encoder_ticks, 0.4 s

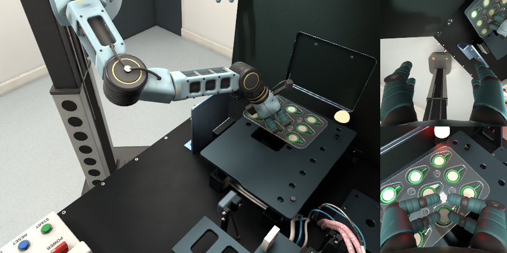R joints 36 53 -49 84 -133 46 -67, 619 -344 154, 61 5 -79, 9 -100 0, 10, tips 19 -13 109, 19 13 109, -19 15 110, -19 -13 109. L joints 102 1 -79 72 -82 104 -17, 452 -64 443, 0 0 -100, 0 -100 0, 112, tips 19 66 131, 19 -66 131, -19 -66 131, -19 66 131. Torso joints 835. Camera 329 -1003 786, 2 72 -70, 100 -3 -1
2463,2647,1492,2998,535,2567,1285,10,19,-13,109,19,13,109,-19,15,110,-19,-13,109,3210,2054,1149,2862,1118,3234,1856,112,19,66,131,19,-66,131,-19,-66,131,-19,66,131,835

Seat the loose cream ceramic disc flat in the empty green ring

2472,2667,1500,3029,548,2593,1289,29,19,-23,109,19,23,109,-19,23,109,-19,-23,109,3210,2055,1149,2862,1117,3234,1857,112,19,66,131,19,-66,131,-19,-66,131,-19,66,131,835
